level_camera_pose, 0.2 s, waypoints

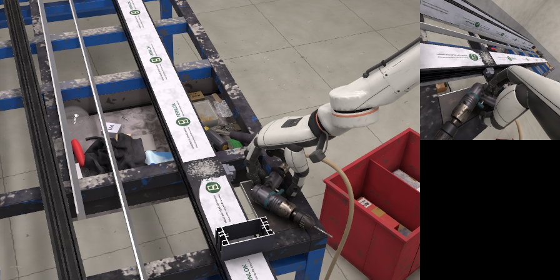R 157 911 946, 0 100 0, -83 0 56, 61, tips 21 25 177, 34 107 178, 9 108 178, -14 58 93, -30 56 84. Camera 934, 1 64 77, 100 -1 0
R539728487500600500417500556061t500500500i500500500m500500500r500500500l500500500

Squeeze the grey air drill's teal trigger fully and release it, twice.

R539727486500600500418500557066t500497500i500503500m500502500r500500501l501500500
